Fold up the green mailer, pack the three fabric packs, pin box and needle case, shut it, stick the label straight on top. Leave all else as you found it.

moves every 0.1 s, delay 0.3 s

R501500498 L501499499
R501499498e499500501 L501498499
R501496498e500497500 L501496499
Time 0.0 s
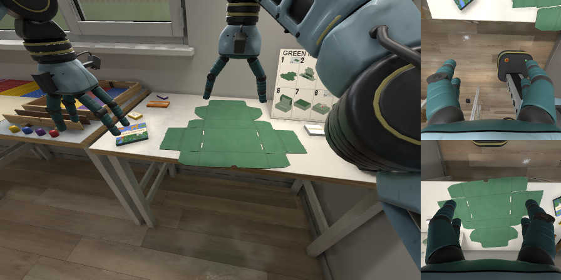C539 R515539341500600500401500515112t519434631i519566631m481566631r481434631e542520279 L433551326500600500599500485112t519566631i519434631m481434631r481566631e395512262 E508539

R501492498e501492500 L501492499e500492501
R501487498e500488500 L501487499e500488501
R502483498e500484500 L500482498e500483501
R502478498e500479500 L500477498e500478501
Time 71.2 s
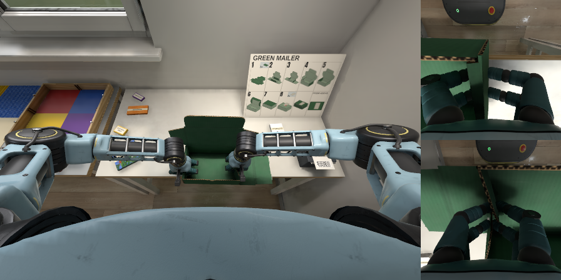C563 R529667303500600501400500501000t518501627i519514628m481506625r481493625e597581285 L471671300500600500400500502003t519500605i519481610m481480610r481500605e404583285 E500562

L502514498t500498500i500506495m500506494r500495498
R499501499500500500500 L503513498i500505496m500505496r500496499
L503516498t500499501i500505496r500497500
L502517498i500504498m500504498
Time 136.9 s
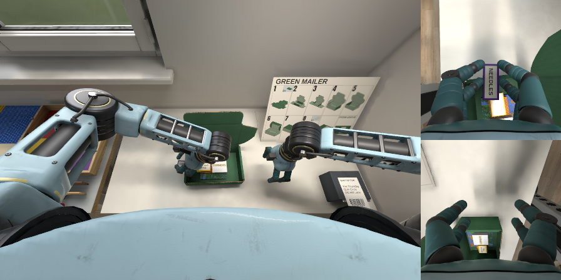C563 R558641294500600500502500400078t519453631i519547631m481547631r481453631e622561261 L480645300440580504508500600019t519518631i519482631m481479632r481522632e443570303 E500562

L522525502m500520492r500479492
L509532499m500521492r500478492
L502530499
L500523500m500522491r500477491
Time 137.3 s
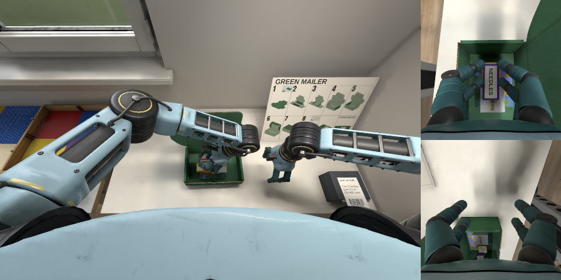C563 R558642294500600500502500400078t519453631i519547631m481547631r481453631e621561261 L497650303440580499499501600019t519518631i519482631m481479632r481521632e460573299 E500562

L500513500r500476491e501511495
L500506500501500499500m500523491
Lr500475491
Lm500524491r500475490
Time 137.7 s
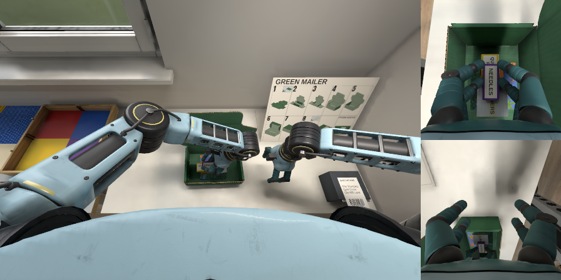C563 R558641294500600500502500400078t519453631i519547631m481547631r481453631e622561261 L498658303441580499499501600019t519518631i519482631m481479632r481521632e463577296 E500562

hold
Lm500525490r500474490
L499500500r500474489
Lm500526490r500473489
hold
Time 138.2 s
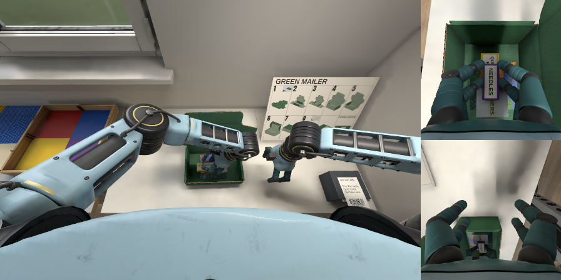C562 R558641294500600500502500400078t519453631i519547631m481547631r481453631e622561261 L498658304441581499499500600019t519518631i519482631m481479631r481521632e463578297 E500562

Lm500527489r500472489
L499500499r500472488
Lm500528488
Lm500529488r500471488
hold
Lm500530487r500470487
L499500499
Lm500531487
Lr500469486
Lm500532486
R501499501500501502500t500510500i500490500m500491500r500509500 Lt500510500i500490500m500523489r500477489
R505499508499501508500t500513500i500488500m500489500r500511500 Lt500514500i500486500m500518491r500483491
R509499516498501513500t500512500i500488500m500489500r500511500 Lm500516491r500485491
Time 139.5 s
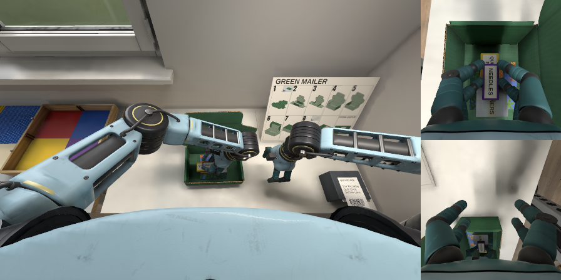C563 R558641294500600500502500400078t519453631i519547631m481547631r481453631e622561261 L498658303441581499499500600019t519518631i519482631m481479632r481521632e462578297 E500562

R511500521498501517500t500511500i500488500m500489500r500512500 Lm500514493r500486493
R510499524498501519500t500505500i500495500m500490500r500510500 L500495499m500512494r500488494
R506494525498501520500t500505500i500495500m500495500r500505500 L500486500m500510495r500489495
R501489525498501520500t500502500r500502500 L499475500m500508496r500491496
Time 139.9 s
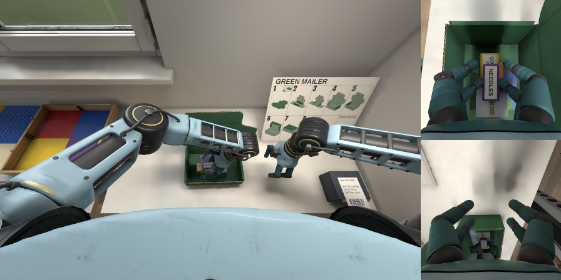C563 R560641298487599498501498400052t519467631i519535631m481535631r481465631e624559256 L498658303441581499499500600046t519531631i519470631m481479630r481522629e462578296 E500562

R499485525499501520500t500509498i500487497m500489497r500512497 L496465499500499498500m500507497r500493497
R498484524499502520500t500502499i500497499m500496499r500504499 L489465498500499494500m500505499r500495499
R496482524499502520500t500499500i500499500m500499500r500501500 L473474498499499487500m500504499r500497499
R494481523498502520500i500503501r500496501 L456486498499499479500m500502500r500498500
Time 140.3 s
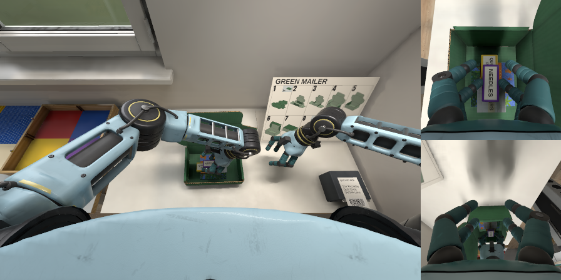C563 R561638307464593495501495400040t519473631i519528631m481529631r481472631e624557254 L498651303442581499499500600047t519532631i519468631m481478628r481522628e460574299 E500562

R493480523498501520500t500498501i500502501m500503501 L439493497499498470500m500501501r500500501
R493482522498501520500 L428496496499498464500m500499501r500501501
R494483521498501520500 L423496495498497461500m500498501r500503501
R494484519498501520500 L424495495498498460500m500496501r500504501
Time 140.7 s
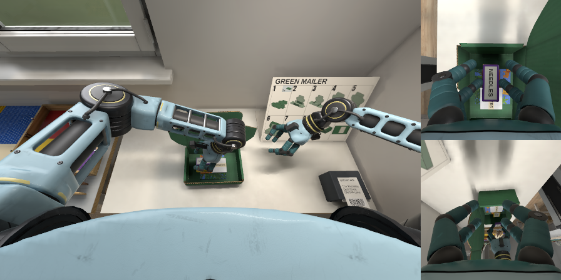C563 R559632315443582494501493400039t519472631i519527631m481527631r481473631e623558255 L485645303461592499498501600047t519532631i519468631m481477629r481523629e434568304 E500562

R494485518498502519500 L428493496498498460500m500494501r500506501
R492487516498502518500 L437490501499498460500m500494501r500506501
R489493512499501513500 L449484511499497460500m500495501r500505501
R486499509500501509500 L464477524500497460500
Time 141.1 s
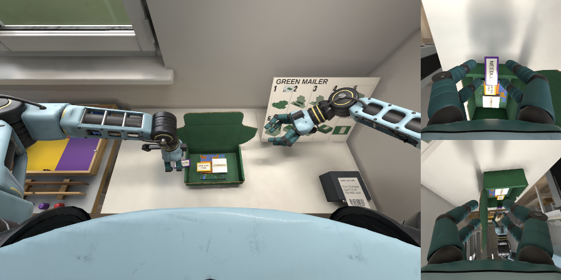C563 R558626322425566493502491400040t519472631i519528631m481528631r481472631e623560259 L462644302508600495497505600047t519532631i519468631m481474630r481527630e390562282 E500562

R485503506500501507500 L481469538500497460500
R485504504499501505500 L495464547500497460500
R486505501 L505463549500497462500
R486507499500500501500 L512468543501497466500
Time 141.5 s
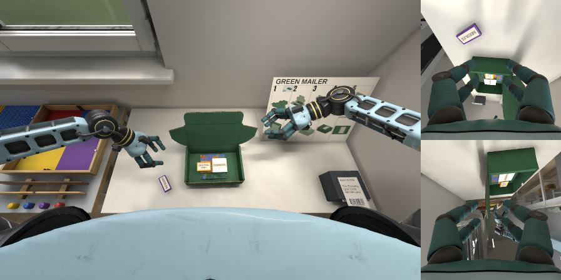C562 R553624327417555493502490401040t519472631i519528631m481528631r481472631e621563264 L449636309552585494498508600047t519532631i519468631m481469631r481531631e376557259 E500562

R486508497 L519482530501498475500
R485508497 L525496517500498484500
R485508497e495502509 L529508507
R486508498 L531515502
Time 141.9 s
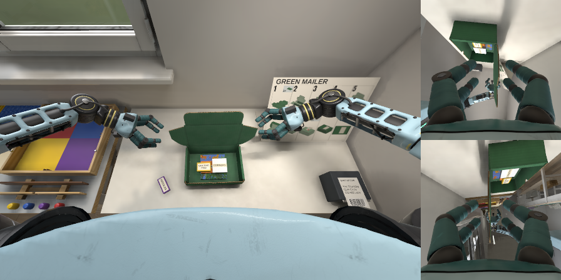C563 R548627327416553493502489401040t519472631i519528631m481528631r481472631e619565265 L452625323581558496498509600047t519532631i519468631m481469631r481531631e378560263 E500562

R486508498 L529517500500500499500
R488507498 L525516499e510508516
R492505498
L507504499
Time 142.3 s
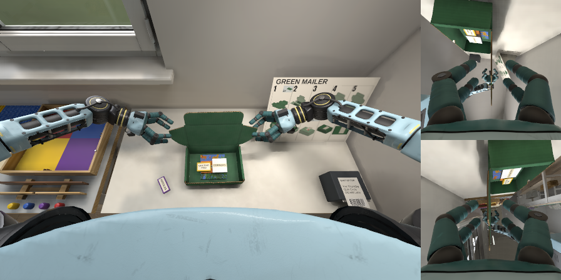C563 R543630327415553493502490401040t519472631i519528631m481528631r481472631e618566268 L462629326585553496498510599047t519532631i519468631m481469631r481531631e381565269 E500562

hold
R500499499
hold
hold
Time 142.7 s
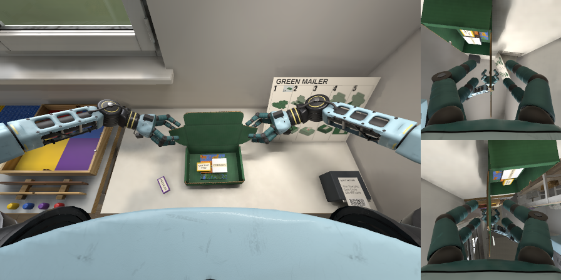C563 R541631326416553493502490401040t519472631i519528631m481528631r481472631e617567268 L466632325585553496498510599047t519532631i519468631m481469631r481531631e383565271 E500562

hold
L483489498t500505500i500495500m500494500r500506500
L467480497
L456475495502503503500i500495500
L457479491504507506500
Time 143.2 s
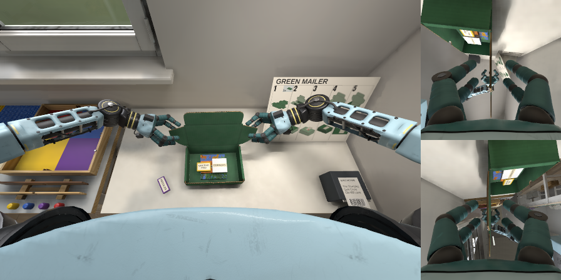C563 R541631326416553493502490401040t519472631i519528631m481528631r481472631e617567268 L465631325585553496498510599049t519533631i519468631m481468631r481532631e382565270 E500562

L466492484508514511500
L477507476511520517500
L487520468514525521500
L493527463515527524500
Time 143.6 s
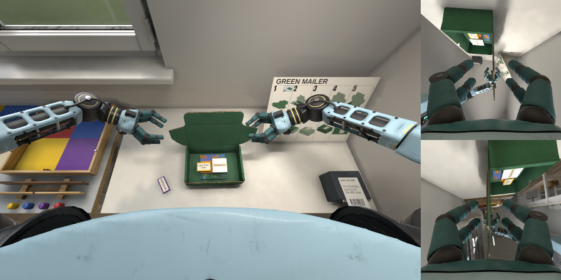C563 R541631326416553493502490401040t519472631i519528631m481528631r481472631e618567268 L451624323581558494504505600057t519537631i519463631m481463631r481537631e378560263 E500562

L496531461516528525500
L497533461516529526500
L501534460516529526500
L505533459516529525500
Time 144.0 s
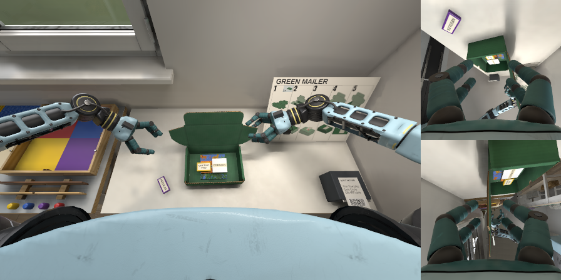C563 R541631326416553493502490401040t519472631i519528631m481528631r481472631e617567268 L447633311560579484534493594058t519537631i519463631m481463631r481537631e377558261 E500562

L510532460516528525500
L514530462516528524500e512512524
L516527464516526523500e517516530
L515522467515523520500
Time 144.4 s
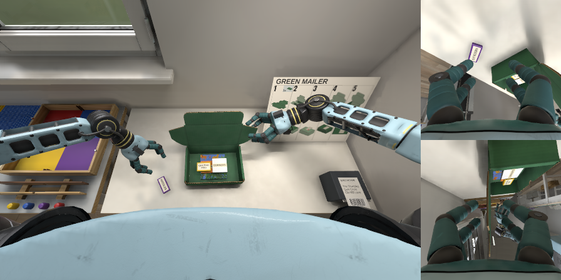C563 R541631326416553493502490401040t519472631i519528631m481528631r481472631e617567268 L447645298528595486566492575058t519537631i519463631m481463631r481537631e378560263 E500562

L510514477510516514500
hold
L501502496502503502500
hold
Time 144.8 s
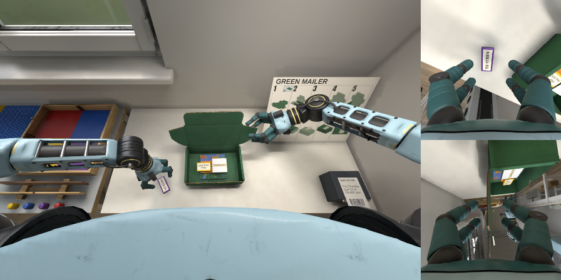C563 R541631326416553493502490401040t519472631i519528631m481528631r481472631e617567268 L451654287502600498585499553058t519537631i519463631m481463631r481537631e383565272 E500562

L500500499
hold
L499507498
L496522497
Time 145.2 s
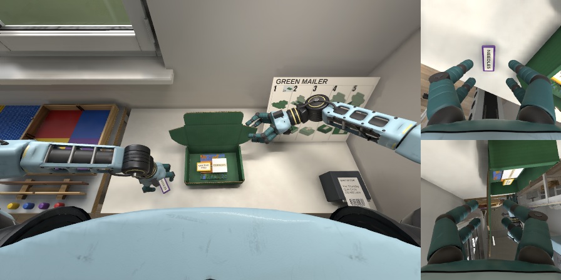C563 R541631326416553493502490401040t519472631i519528631m481528631r481472631e617567268 L451655286500600500586500550058t519537631i519463631m481463631r481537631e384566273 E500562

L494532496
L494532497500501500500
L496528497
L498525498
L499519499
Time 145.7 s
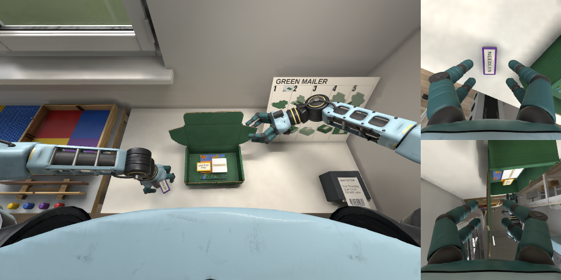C563 R541631326416553493502490401040t519472631i519528631m481528631r481472631e617567268 L450662285500600500586500550058t519537631i519463631m481463631r481537631e385570273 E500562

L500511500
hold
hold
hold
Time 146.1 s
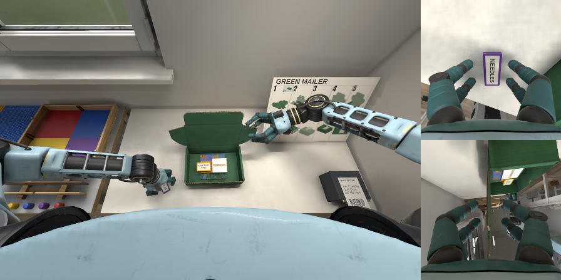C563 R541631326416553493502490401040t519472631i519528631m481528631r481472631e617567268 L449670285500600499587500550058t519537631i519463631m481463631r481537631e387573274 E500562

L499500499t500488500i500512500m500512500r500488500
hold
Lt500488500i500512500m500512500r500488500
Lt500489500i500512500m500512500r500488500
Lt500487496i500520494m500520494r500480494
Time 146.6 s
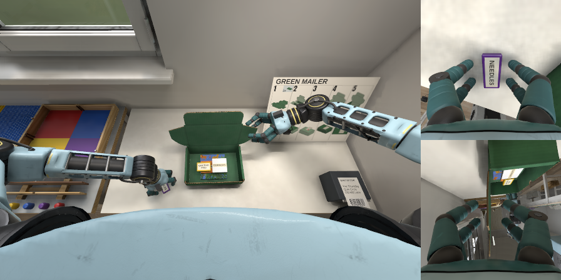C563 R541631326416553493502490401040t519472631i519528631m481528631r481472631e617567268 L450671285500600500587500550048t519532631i519467631m481468631r481532631e387573274 E500562

Lt500475489i500537481m500537481r500463481
Lt500470483i500544471m500544471r500456471
Lt500472486i500541475m500541475r500460475
Lt500474487m500540475r500461476
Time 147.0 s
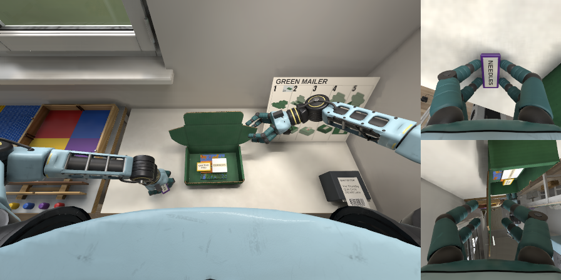C563 R541631327416553493502490401040t519472631i519528631m481528631r481472631e617567269 L449671285500600500587500550027t519521631i519478631m481478631r481521631e387573274 E500562

hold
Li500540476
hold
L501500499
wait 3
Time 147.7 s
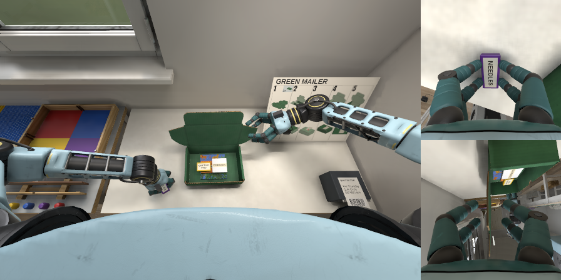C563 R541631327416553493502490401040t519472631i519528631m481528631r481472631e617567268 L449671285500600500587500550025t519520630i519479631m481479631r481520630e387573274 E500562

L500488499i500541475m500541475
L500475498501500500500e493486498
L499460499
L499452500501499501500
L505451506500494501500
